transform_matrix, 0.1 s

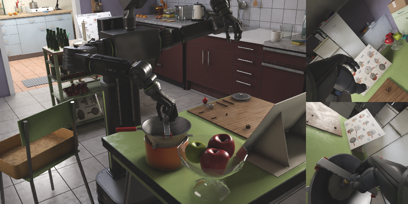R 619 -190 177, -3 -6 -100, 70 71 -6, 19, tips 12 23 104, 19 53 105, 5 55 104, -8 36 49, -18 35 44. L 522 257 399, 25 -5 -97, -95 17 -26, 42, tips 12 -12 104, 20 -66 105, 5 -67 105, -8 -34 55, -18 -33 50. Camera 1502 -818 671, -78 51 -37, 56 83 -4
right matrix: -0.711 0.702 -0.025 0.619 0.702 0.709 -0.062 -0.190 -0.026 -0.062 -0.998 0.177; gripper: 0.019; thumb: 0.012 0.023 0.104; index: 0.019 0.053 0.105; middle: 0.005 0.055 0.104; ring: -0.008 0.036 0.049; little: -0.018 0.035 0.044
left matrix: -0.178 -0.951 0.254 0.522 -0.984 0.170 -0.051 0.257 0.006 -0.259 -0.966 0.399; gripper: 0.042; thumb: 0.012 -0.012 0.104; index: 0.020 -0.066 0.105; middle: 0.005 -0.067 0.105; ring: -0.008 -0.034 0.055; little: -0.018 -0.033 0.050

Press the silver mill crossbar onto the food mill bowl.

right matrix: -0.711 0.702 -0.025 0.620 0.702 0.709 -0.062 -0.190 -0.026 -0.062 -0.998 0.171; gripper: 0.004; thumb: 0.013 0.028 0.103; index: 0.019 0.050 0.105; middle: 0.005 0.053 0.104
left matrix: -0.178 -0.951 0.254 0.522 -0.984 0.170 -0.052 0.257 0.007 -0.259 -0.966 0.399; thumb: 0.013 -0.012 0.104; middle: 0.005 -0.066 0.105; ring: -0.008 -0.034 0.054
